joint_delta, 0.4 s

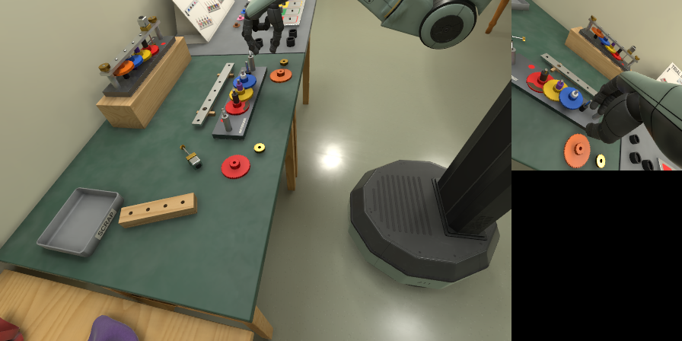R joints 11 11 113 6 -84 -8, 630 -63 939, 5 0 -100, 100 -2 5, 29, tips 19 32 149, 31 80 150, 8 80 150, -14 49 80. Torso joints 680. Base. Camera 450 665 1310, 24 -58 -78, -97 -20 -15

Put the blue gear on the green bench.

R447541444467520543501t500500500i500500500m500500500r500500500 B500500500
